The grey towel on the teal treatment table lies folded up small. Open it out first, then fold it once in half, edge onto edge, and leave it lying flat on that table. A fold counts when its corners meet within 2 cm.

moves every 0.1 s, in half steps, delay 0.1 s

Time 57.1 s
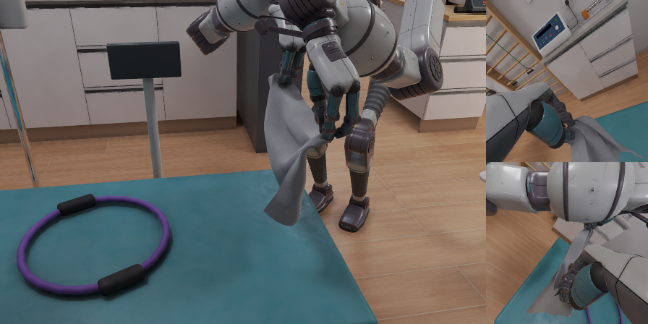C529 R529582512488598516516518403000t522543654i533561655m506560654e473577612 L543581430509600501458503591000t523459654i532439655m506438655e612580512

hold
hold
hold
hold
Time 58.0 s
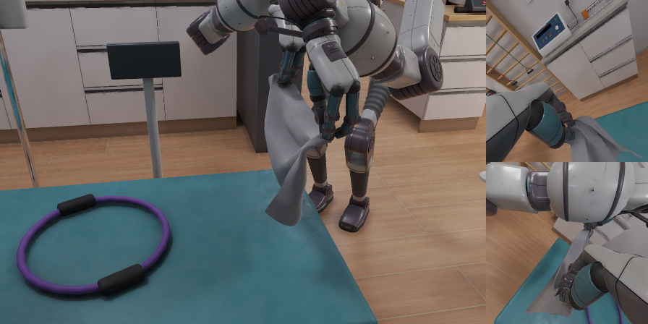C529 R529582512488598516516518403000t522543654i533561655m506560654e473577612 L543581430509600501458503591000t523459654i532439655m506438655e612580512

R457498494494506516500 L457496494493508517500
R440496491492508520500 L441496493489510523500
R433496490489508523500 L433496490488512526500
R428496489489508528500 L429498490486514527500
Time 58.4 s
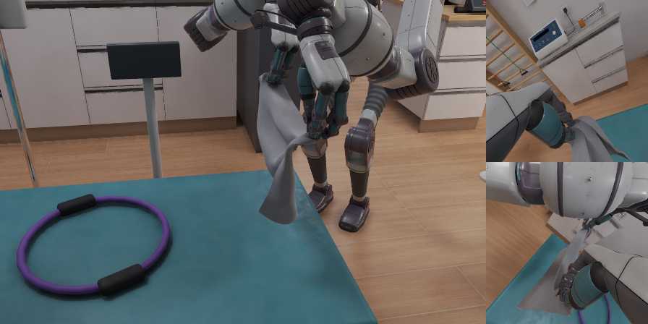C529 R521581511479597513511515402000t522543654i533561655m506560654e471574613 L534580429498600497463503593000t523459654i532439655m506438655e609581514

R428496489489508528500 L429498490485514529500
R428496489489510528500e475476521 L429498490485514529500e503510505
R428498489489510528500e477476520 L428496489485512529500e510504497
R428498489489508528500 L429498488485512529500e503508505
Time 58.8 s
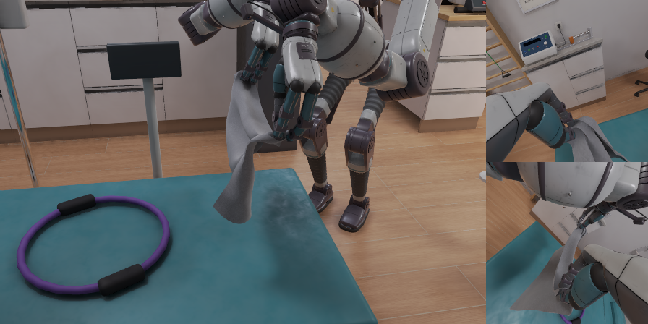C529 R504580508461592507502508400000t522543654i533561655m506560655e465570618 L518579427478597488472505596000t523459654i532439655m506438655e607583516

R429498488491508527500 L428498489486514531500e495514513
R428498489489508528500 L428498489486514531500e507506501
R429500488489508528500 L428500489485514529500e510504497
R427498487489508528500 L429500488485514529500e500508504
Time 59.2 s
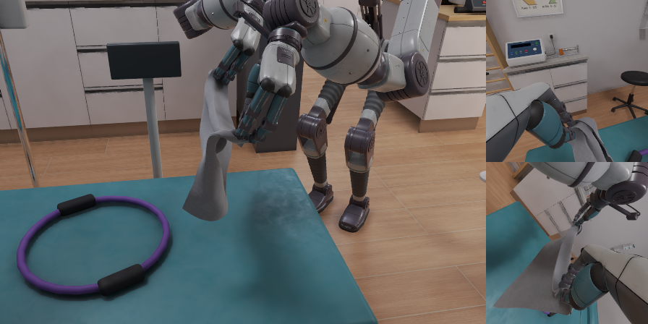C529 R488579506444583504494501400000t521543654i533561655m506561655e461566622 L501578424457589483480509597000t524459654i532439655m506438655e607584517

R427498487488510526500 L428498489486514531500t500474491e501504502
R428498489488508526500 L429500488486514531500e505496496
R432502489489508528500 L434502488485514529500e498500501
R446510491492508524500 L447510492488512526500
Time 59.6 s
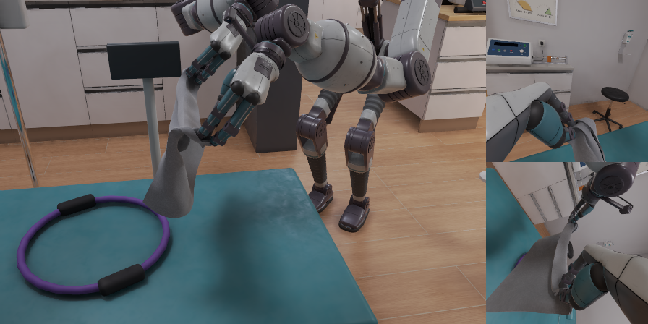C529 R471578503429571502488491401000t521543654i533561654m506561655e459564625 L485577421438576480487515598000t524459654i532439655m506439654e606583516

R465524493493506517500 L464524495490510520500
R490536498 L490538498
R512546501499502498500 L512548501498502501500
R524550504501502493500 L524550504500500496500
